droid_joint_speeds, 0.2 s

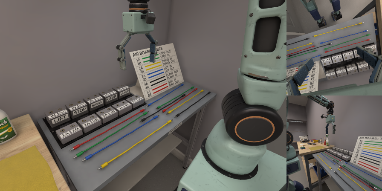R joints -22 5 -31 102 3 78 -2, 416 -39 305, -7 2 -100, 13 99 2, 138. Torso joints 368. Base. Camera 42 395 518, 53 -67 -52, -77 -64 4

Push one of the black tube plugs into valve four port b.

[0.92, 0.24, 0.64, -0.09, 0.12, 0.12, 0.19, 0.00, 0.000, 0.000, 0.000, 0.00]
